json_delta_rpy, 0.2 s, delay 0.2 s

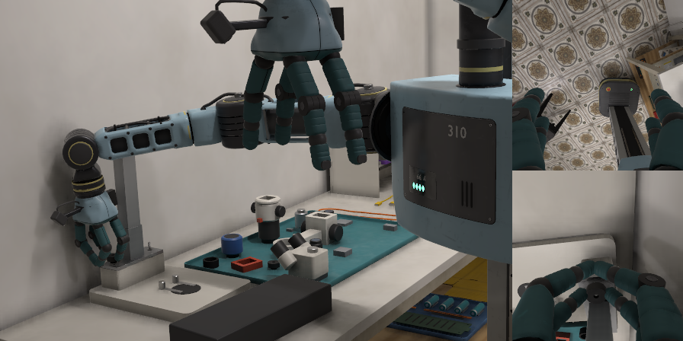R 444 -611 86, -13 -4 -99, 36 -93 -1, 0, tips 18 -8 127, 19 2 125, -19 15 131, -19 -19 130. L 495 236 430, 0 0 -100, 0 -100 0, 112, tips 19 66 131, 19 -66 131, -19 -66 131, -19 66 131. Base. Camera 886 902 567, -45 -87 -20, -88 47 -5

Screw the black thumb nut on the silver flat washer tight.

{"right": {"index": {"index_x": 0.0, "index_y": 1.1, "index_z": 0.0}, "middle": {"middle_x": 0.0, "middle_y": 1.1, "middle_z": 1.0}, "ring": {"ring_x": 0.0, "ring_y": -0.9, "ring_z": 0.9}}}
